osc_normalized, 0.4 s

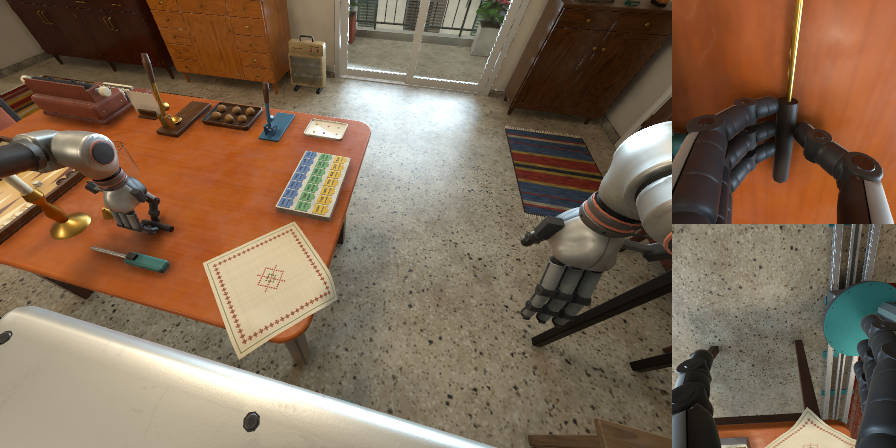R 418 -261 174, 0 0 -100, -100 1 0, 126, tips 0 -75 145, 23 74 147, 0 74 147, -23 74 147. L 435 624 20, 0 0 -100, 100 -1 0, 13, tips 0 17 145, 23 -14 147, 0 -14 146, -23 -14 146. Base. Head 14 52. Camera 123 19 587, 60 15 -79, 25 -97 0

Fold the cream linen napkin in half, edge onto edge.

[0.000, 0.000, 0.000, 0.000, 0.000, 0.000, -1.00, 0.000, 0.000, 0.000, 0.000, 0.000, 0.000, 0.000, 0.000, 0.000, 0.000, 0.000, 0.000, -0.040, -0.331, -0.003, 0.000, 0.000, 0.000, 1.00, 0.000, 0.000, 0.000, 0.000, 0.000, 0.000, 0.000, 0.000, 0.000, 0.000, 0.000, 0.000, 0.000, 0.000, 0.000, 0.000, 0.000]
